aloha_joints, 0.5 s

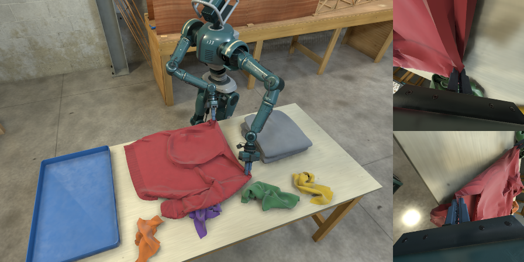R joints 61 -17 -123 97 -163 63 -10, 205 231 857, 32 55 -77, 33 70 63, 4. L joints 76 88 -130 81 -151 21 -53, 327 683 837, 39 43 -82, -90 35 -25, 4. Torso joints 490. Base. Camera 1028 1146 1938, -42 -57 -70, -80 59 0
[1.325, 1.533, -2.274, 1.422, -2.639, 0.364, -0.926, 0.04, 1.062, -0.305, -2.140, 1.693, -2.844, 1.094, -0.176, 0.04, 0.490, 0.000, 0.000, 0.000]

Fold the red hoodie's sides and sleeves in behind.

[1.324, 1.535, -2.275, 1.424, -2.644, 0.375, -0.916, 0.01, 1.063, -0.304, -2.139, 1.695, -2.841, 1.094, -0.177, 0.00, 0.490, 0.000, 0.000, 0.000]
